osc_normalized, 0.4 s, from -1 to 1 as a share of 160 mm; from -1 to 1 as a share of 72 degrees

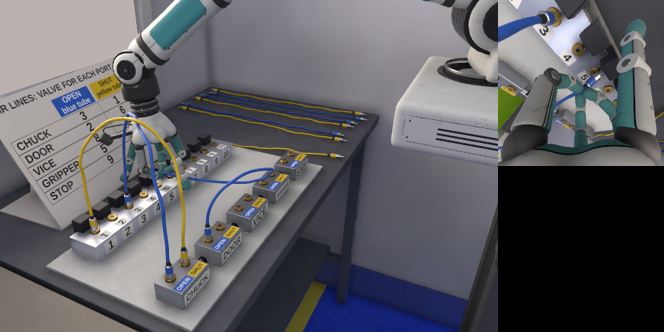R 649 217 943, -18 1 -98, -2 -100 -1, 4, tips 0 -8 133, 95 -31 143, 6 8 134, -7 8 134, -90 -29 145. Base. Camera 54 900 1442, 42 -77 -47, -88 -47 -1

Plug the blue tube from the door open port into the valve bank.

[0.130, -0.002, 0.083, -0.001, -0.082, 0.012, 1.00, 0.000, 0.000, 0.000, 0.000, 0.000, 0.000, 0.000, 0.000, 0.000, 0.000, 0.000, 0.000, 0.000, 0.000, 0.000, 0.000, 0.000, 0.000]
